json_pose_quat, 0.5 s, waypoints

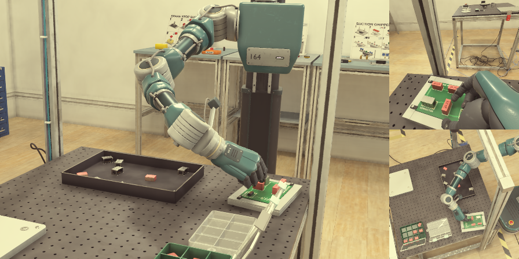R 521 12 797, -62 20 -76, 29 96 2, 20, tips 15 22 124, 15 71 126, 7 44 74, -10 40 66, -22 39 59. Base. Camera 1631 69 1205, -95 -17 -26, -19 98 3
{"arm": {"position": [0.521, 0.012, 0.797], "rotation": [0.342, -0.137, -0.928, -0.059], "gripper": 0.020, "thumb": [0.015, 0.022, 0.124], "index": [0.015, 0.071, 0.126], "middle": [0.007, 0.044, 0.074], "ring": [-0.010, 0.040, 0.066], "little": [-0.022, 0.039, 0.059]}, "base": [0.000, 0.000, 0.000]}

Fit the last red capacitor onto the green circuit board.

{"arm": {"position": [0.503, -0.086, 0.797], "rotation": [0.061, -0.087, -0.994, -0.012], "thumb": [0.014, 0.022, 0.124], "little": [-0.021, 0.039, 0.059]}}
